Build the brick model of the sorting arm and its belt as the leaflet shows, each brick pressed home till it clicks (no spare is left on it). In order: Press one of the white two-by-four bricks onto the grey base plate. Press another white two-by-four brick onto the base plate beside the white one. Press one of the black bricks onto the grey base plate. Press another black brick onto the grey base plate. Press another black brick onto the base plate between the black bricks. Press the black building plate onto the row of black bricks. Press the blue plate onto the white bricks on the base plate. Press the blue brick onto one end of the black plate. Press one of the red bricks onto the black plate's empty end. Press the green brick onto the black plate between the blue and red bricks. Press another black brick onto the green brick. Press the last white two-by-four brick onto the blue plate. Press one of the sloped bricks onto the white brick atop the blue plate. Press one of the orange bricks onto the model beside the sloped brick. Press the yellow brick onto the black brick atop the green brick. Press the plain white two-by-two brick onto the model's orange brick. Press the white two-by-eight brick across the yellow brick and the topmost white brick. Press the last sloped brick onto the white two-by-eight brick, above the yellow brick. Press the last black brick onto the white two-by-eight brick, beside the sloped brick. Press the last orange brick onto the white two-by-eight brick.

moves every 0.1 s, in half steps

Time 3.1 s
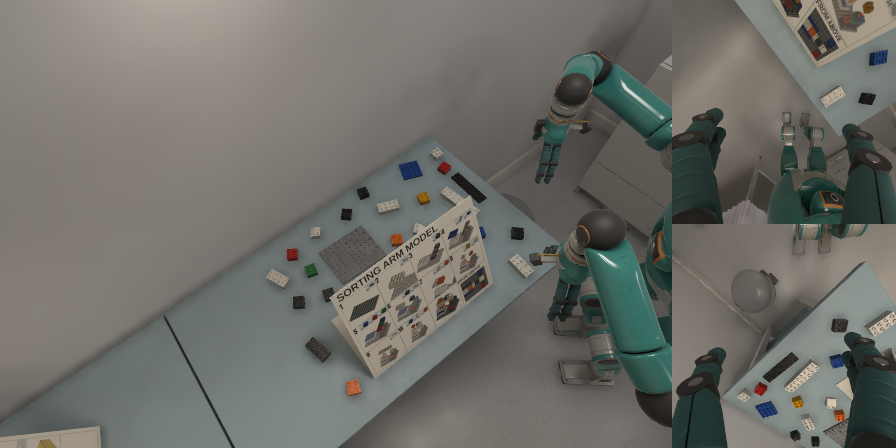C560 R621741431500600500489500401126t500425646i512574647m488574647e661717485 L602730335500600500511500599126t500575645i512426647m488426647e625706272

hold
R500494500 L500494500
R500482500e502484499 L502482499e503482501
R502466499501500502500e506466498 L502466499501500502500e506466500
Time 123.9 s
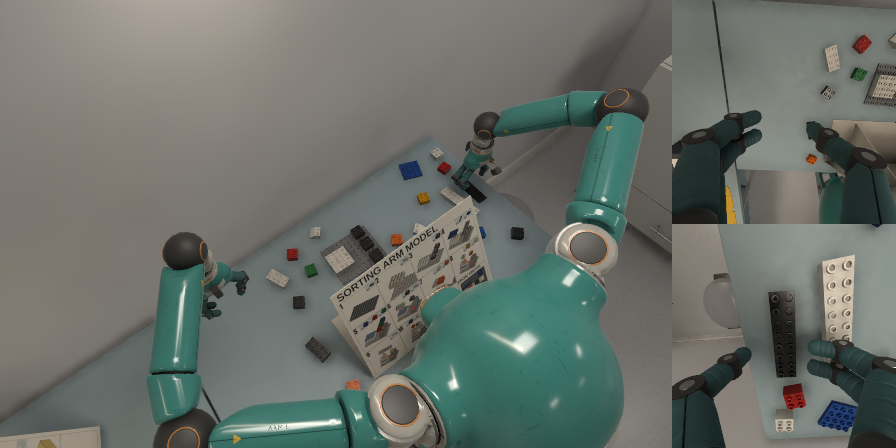C560 R584777440500600500418500443056t500457643i512530631m488530632e637678407 L423723328500600500581500559049t500534645i512468646m488468646e433676254

Rt500511488i500498499m500498499
Rt500511489m500499499
Rt500506499i500497499m500497499
Rt500495505i500499500m500499500
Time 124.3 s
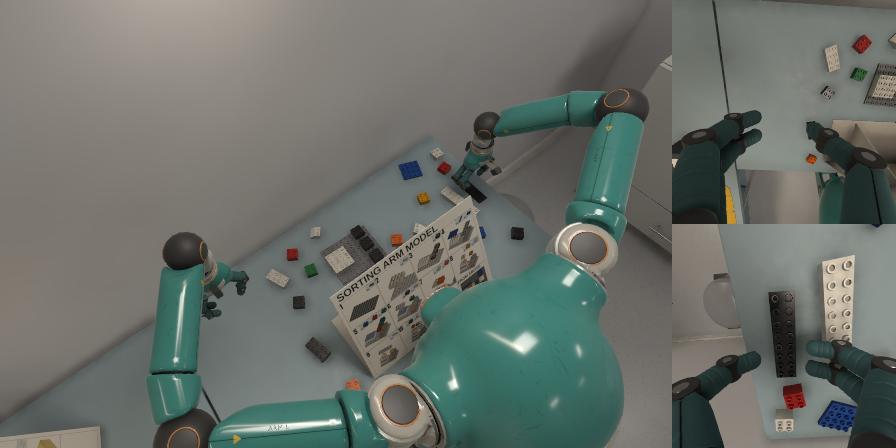C560 R584777440500600500418500443044t500468634i512529631m488528631e637678407 L423723328500600500581500559049t500534645i512468646m488468646e433676254

Rt500498501
Rt500502494m500501500
Rt500505493
Rt500501498i500499500m500499500
Rt500501500i500498499m500497499
Rt500498500i500500499m500500499
Rt500501498i500499499m500499499
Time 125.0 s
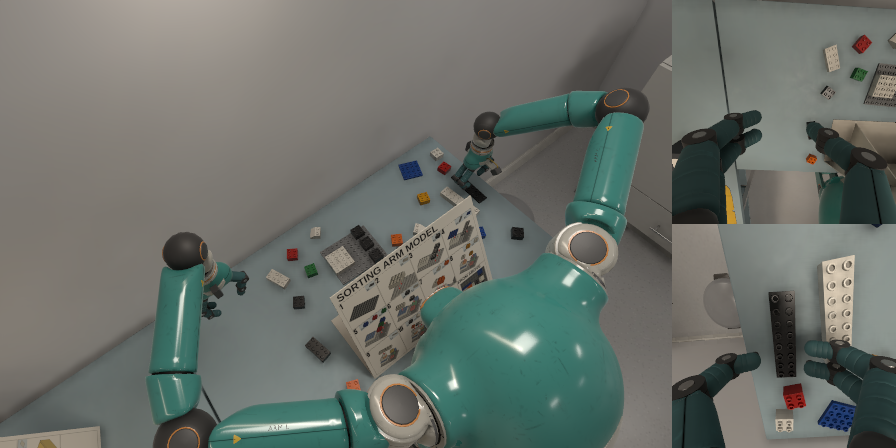C560 R584777440500600500418500443043t500468630i512528630m488528630e637678407 L423723328500600500581500559049t500534645i512468646m488468646e433676254

Rt500503498i500498499m500498499
R502508501t500504498
R502516501t500501500i500502501m500502501
R502520501
R500520503
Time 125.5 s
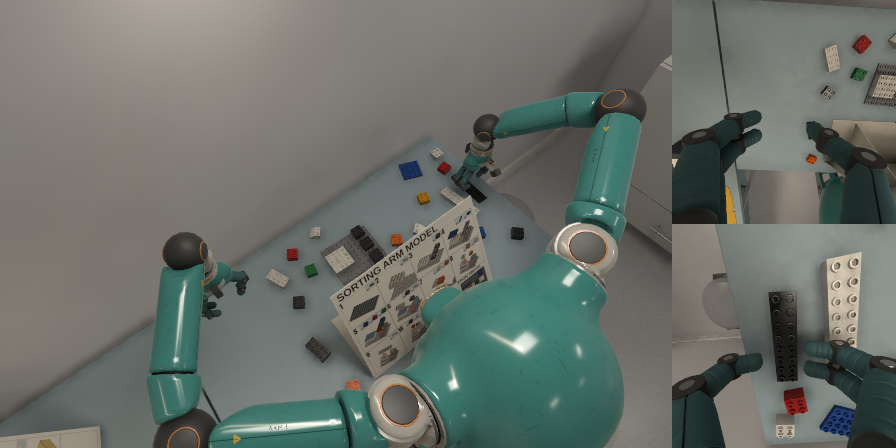C560 R584780440500600500418500443040t500470629i512528630m488528630e636679408 L423723328500600500581500559049t500534645i512468646m488468646e433676254

R502522504
R503524502
R503520500
R501514498
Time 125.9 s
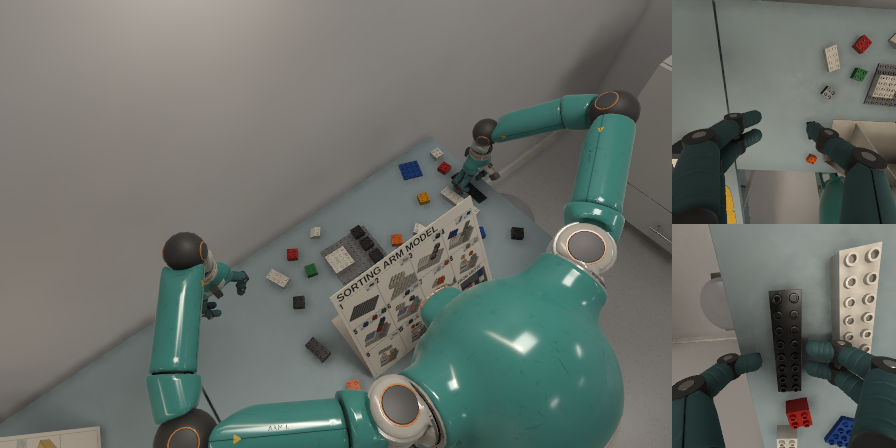C560 R584784441500600500418500443042t500470629i512529631m488529631e635681409 L423723328500600500581500559049t500534645i512468646m488468646e433676254

R500512500
R499510502
R502508501
R504506501
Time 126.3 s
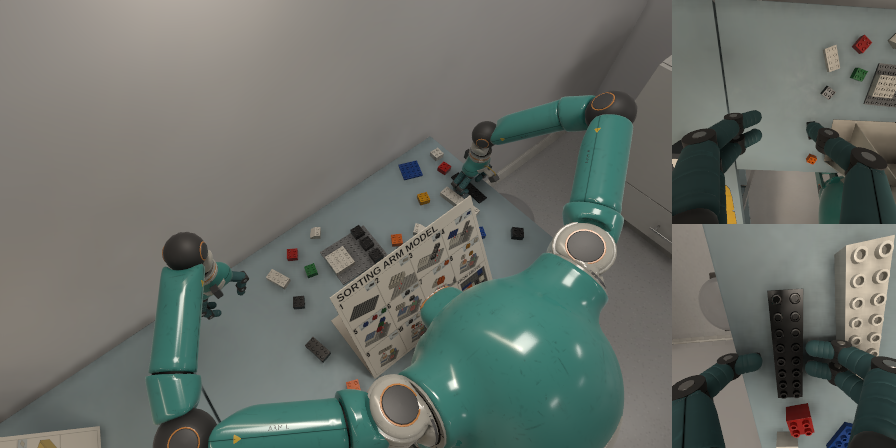C560 R584786441500600500418500443042t500470629i512529631m488529631e634681410 L423723328500600500581500559049t500534645i512468646m488468646e433676254

R504504501
R503504502
R502506501
R500506500
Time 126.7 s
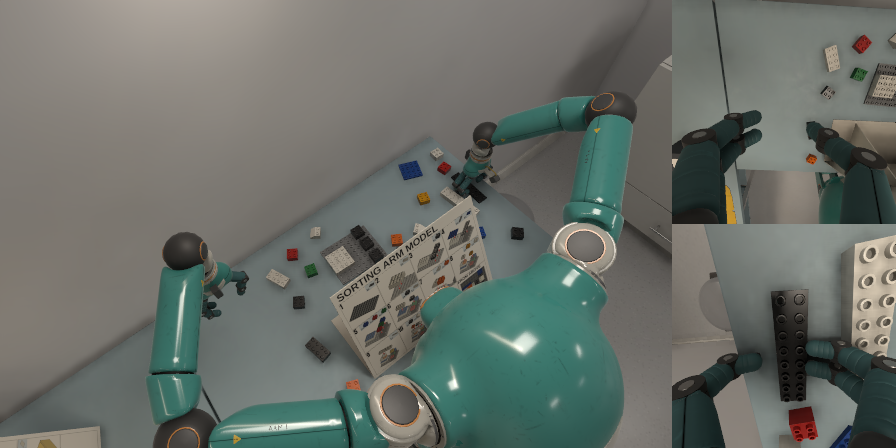C560 R585788441500600500418500443042t500470629i512529631m488529631e634682410 L423723328500600500581500559049t500534645i512468646m488468646e433676254

R500504500
R502504501
hold
R500502500
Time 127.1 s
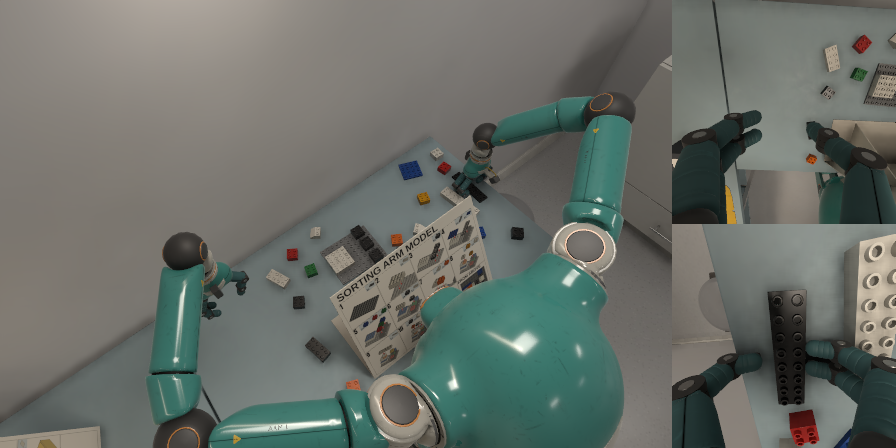C560 R585788441500600500418500443042t500470629i512529631m488529631e634682410 L423723328500600500581500559049t500534645i512468646m488468646e433676254

Rt500504500i500496500m500497500
Rt500506500i500495500m500495500
Ri500495500
Ri500495500m500495500
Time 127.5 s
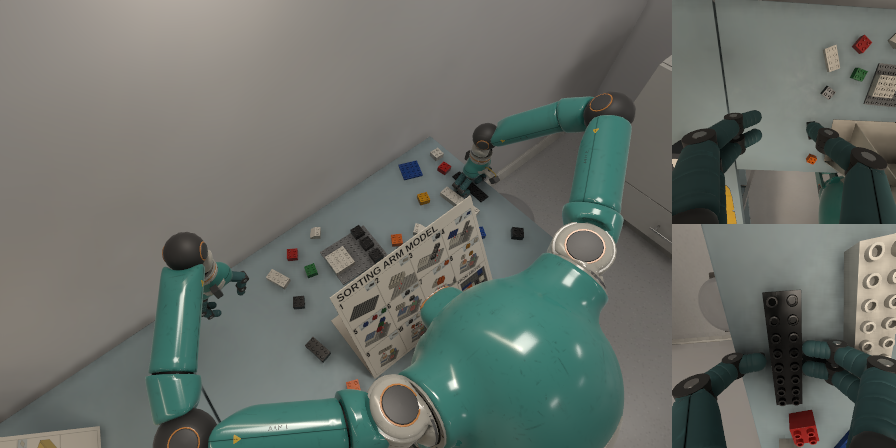C560 R585788441500600500418500443033t500475629i512525631m488525631e634682410 L423723328500600500581500559049t500534645i512468646m488468646e433676254

Rt500502500i500495500m500495500
Ri500495500m500495500
Rt500502500i500495500m500495500
Rt500499499i500499499m500500499
Rt500501499i500499499m500499499
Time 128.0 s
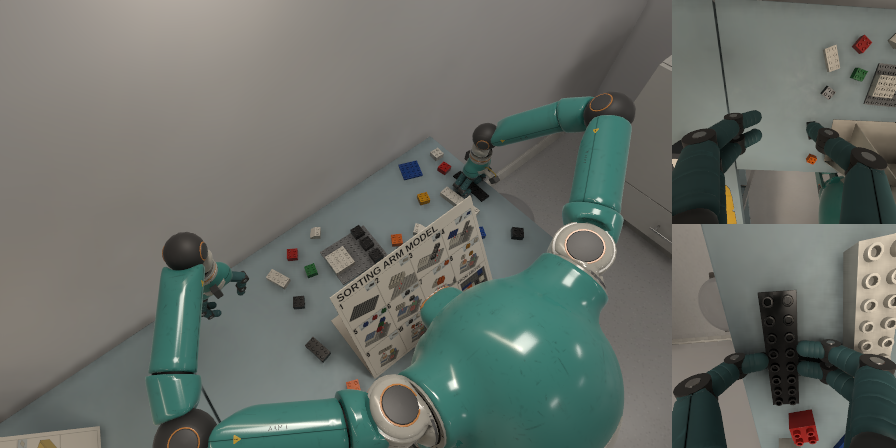C560 R585788441500600500418500443027t500476630i512520631m488521631e634682410 L423723328500600500581500559049t500534645i512468646m488468646e433676254

hold
Rt500504499i500497499m500497499
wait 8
R500502500
R500504500
hold
R500506500
hold
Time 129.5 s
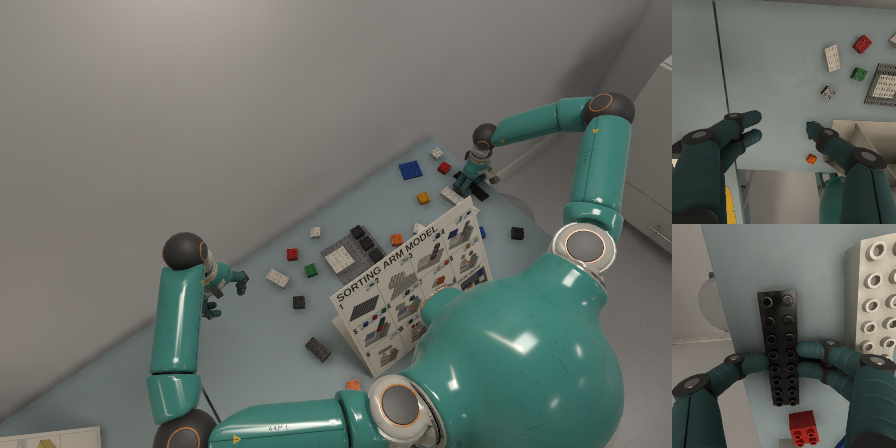C560 R585789441500600500418500443027t500476629i512520630m488520630e634682410 L423723328500600500581500559049t500534645i512468646m488468646e433676254

hold
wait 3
R500498500
R500490500
R500486500
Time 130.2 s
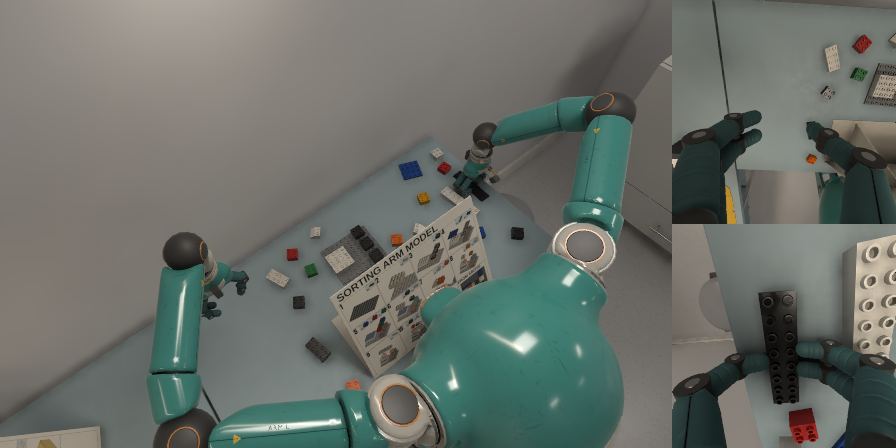C560 R585788441500600500418500443026t500477629i512519630m488520630e634682410 L423723328500600500581500559049t500534645i512468646m488468646e433676254

R500486500t500503499m500498500
R500488500i500497499
R498490499
R500494500t500503499m500497499
